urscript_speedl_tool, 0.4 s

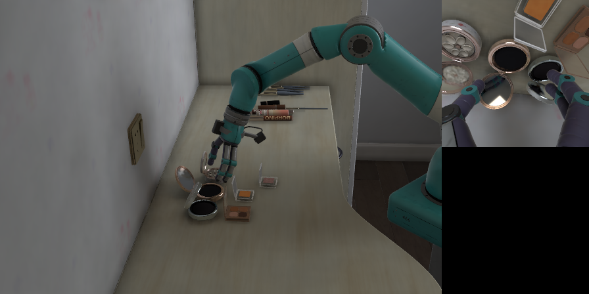R -38 674 1179, -38 91 -17, 31 -4 -95, 74, tips 0 -45 122, 10 44 123, -10 43 124. Camera 750, -2 46 89, 100 4 0

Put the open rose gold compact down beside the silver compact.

speedl(in_tool([0.031, 0.059, -0.159, 0.00, 0.00, 0.00]), a=5)
rq_move(0)
set_thumb([0.000, -0.029, 0.001])
set_index([0.000, 0.029, 0.000])
set_middle([0.000, 0.029, -0.001])
